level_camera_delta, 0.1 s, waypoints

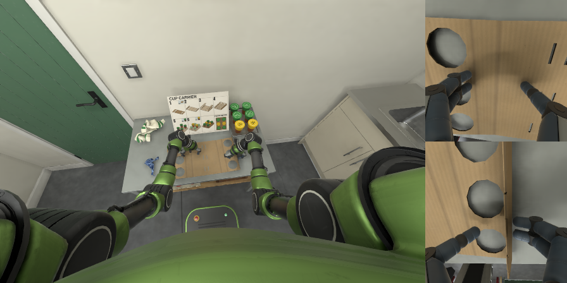R 148 910 398, -5 100 -1, 99 6 16, 49, tips 0 -33 129, 12 33 132, -12 33 132. L -154 913 430, -10 100 0, 99 10 9, 84, tips 0 51 145, 12 -50 147, -12 -50 147. Base. Head -6 60. Camera 1716, 0 87 50, 100 0 0

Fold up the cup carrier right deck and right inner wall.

R512503504497500515499t500500500i500499499m500499499 L499512496498500505501t500501501i500500500m500500500 B500500500 E496495
